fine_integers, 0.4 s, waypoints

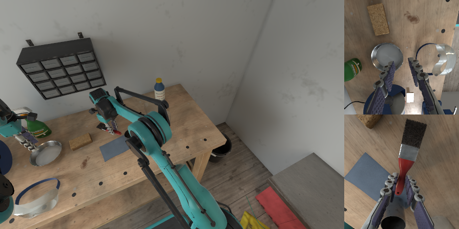R 690 46 54, 0 1 -100, 67 -74 0, 19. L 630 360 202, 0 0 -100, -99 -17 0, 35. Camera 48 -31 786, 61 -29 -74, -42 -91 0
69015,4575,5364,-29235,-11347,-10,1934,62995,36047,20176,24012,-20249,-38,3454

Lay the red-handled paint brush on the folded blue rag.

68242,4130,6090,-26938,-16100,53,0,62995,36044,20176,24015,-20251,-39,3454
